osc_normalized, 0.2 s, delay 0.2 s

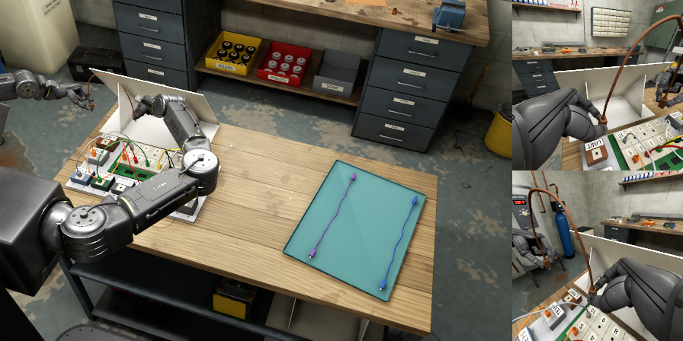R 620 -17 225, -22 63 -74, 94 34 0, 1, tips 14 31 104, 13 50 106, 5 38 53, -9 36 47, -18 35 43. L 612 145 225, 0 -67 -74, -100 0 0, 1, tips 13 -30 104, 14 -49 105, 6 -38 53, -8 -36 47, -18 -35 43. Base. Camera -353 -670 1214, 65 16 -74, 29 -96 5

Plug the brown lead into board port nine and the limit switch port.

[0.010, 0.005, -0.026, 0.000, 0.000, 0.000, 0.99, -0.009, -0.001, 0.004, 0.000, 0.000, 0.000, 0.000, 0.000, 0.000, 0.000, 0.000, 0.000, 0.000, 0.000, 0.000, 0.005, -0.007, -0.025, -0.002, -0.010, -0.014, 1.00, 0.000, 0.000, 0.000, 0.000, 0.000, 0.000, 0.000, 0.000, 0.000, 0.000, -0.006, 0.002, 0.000, 0.000, 0.000, 0.000, 0.000, 0.000]
